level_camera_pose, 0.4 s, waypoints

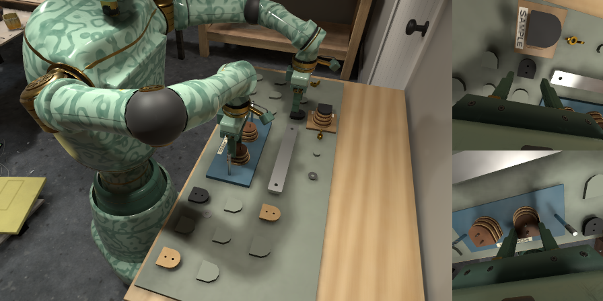R 21 620 648, 0 100 0, -31 0 -95, 44. L 218 617 843, 0 100 0, -32 0 -95, 55. Base. Camera 686, 0 70 71, 100 0 0
R505655412500600500469500405044 L554654461500600500468500405055 B500500500

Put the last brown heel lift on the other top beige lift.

R505655412500600499469499405059
